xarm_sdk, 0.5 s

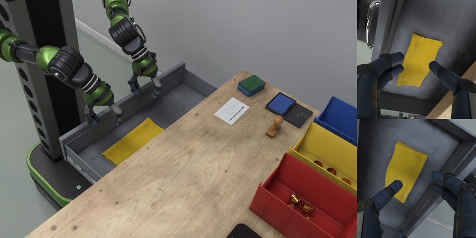R 404 -118 922, 10 7 -99, -84 -52 -12, 48, tips 0 -33 146, 12 32 147, -12 32 147. L 394 76 921, 8 0 -100, 95 30 7, 42, tips 0 30 145, 12 -29 147, -12 -29 147. Camera 1001 -556 1706, -40 57 -72, 75 65 10
right.set_servo_cartesian([404.2, -117.8, 921.5, -172.9, 0.5, -58.0])
right.set_gripper_position(323)
right.move_thumb(0.0, -32.8, 145.9)
right.move_index(11.5, 32.4, 147.0)
right.move_middle(-11.5, 32.2, 146.7)
left.set_servo_cartesian([393.6, 75.7, 920.9, 175.9, 1.4, 107.5])
left.set_gripper_position(281)
left.move_thumb(0.0, 29.6, 145.2)
left.move_index(11.5, -29.4, 146.6)
left.move_middle(-11.5, -29.2, 146.5)

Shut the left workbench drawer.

right.set_servo_cartesian([404.1, -117.7, 921.6, -172.9, 0.5, -58.0])
right.set_gripper_position(326)
right.move_thumb(0.0, -33.1, 145.9)
right.move_index(11.5, 32.5, 146.9)
right.move_middle(-11.5, 32.3, 146.7)
left.set_servo_cartesian([360.0, 100.6, 924.2, 173.6, 4.1, 121.1])
left.set_gripper_position(204)
left.move_thumb(0.0, 21.9, 144.3)
left.move_index(11.5, -22.3, 145.3)
left.move_middle(-11.5, -22.1, 145.3)
